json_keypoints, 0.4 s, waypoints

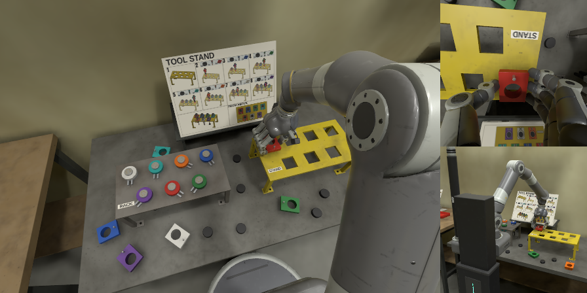R 597 -159 177, 2 5 -100, 1 100 5, 53, tips 0 -40 175, 30 36 178, 0 36 178, -30 37 178. Base. Camera 222 151 839, 52 -14 -84, -27 -96 0
{"arm": {"points": [594.9, -165.0, 297.0, 596.4, -195.8, 175.4, 597.2, -123.1, 178.8], "thumb": [0.0, -39.6, 175.3], "index": [30.3, 36.5, 178.2], "middle": [0.0, 36.5, 178.2], "ring": [-30.3, 36.5, 178.2]}, "base": [0.0, 0.0, 0.000]}

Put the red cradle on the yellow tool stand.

{"arm": {"points": [593.5, -166.0, 289.9, 595.2, -189.3, 168.7, 595.9, -131.4, 171.4], "thumb": [0.0, -25.3, 171.8], "index": [30.3, 28.2, 176.8], "middle": [0.0, 28.2, 176.8], "ring": [-30.3, 28.2, 176.8]}}
